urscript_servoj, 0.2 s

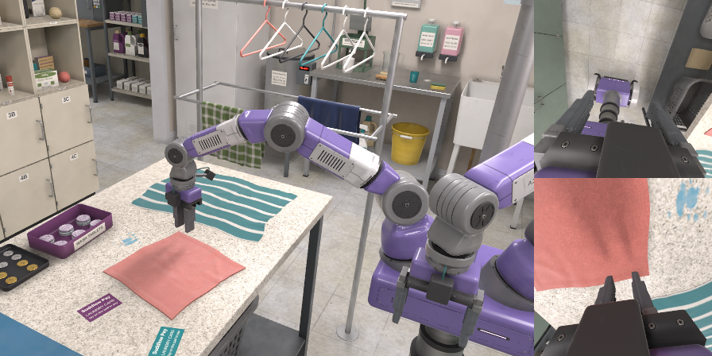R joints 63 38 -23 64 11 62 -72, 160 -721 61, 0 0 -100, -18 -98 0, 30. L joints -40 34 -8 88 -13 70 38, 428 -38 231, 0 0 -100, 0 -100 0, 94. Torso joints 228. Camera 1076 -40 756, -82 -39 -43, -45 89 5
servoj([1.1004, 0.6591, -0.3986, 1.1085, 0.1985, 1.0746, -1.2613]) # right
rq_move(174) # right
servoj([-0.6960, 0.5917, -0.1464, 1.5344, -0.2255, 1.2198, 0.6646]) # left
rq_move(0) # left
set_torso([0.228])

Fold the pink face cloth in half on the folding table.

servoj([1.1826, 0.7601, -0.3780, 0.9538, 0.2351, 1.1195, -1.2835]) # right
servoj([-0.6966, 0.5922, -0.1465, 1.5338, -0.2259, 1.2207, 0.6652]) # left
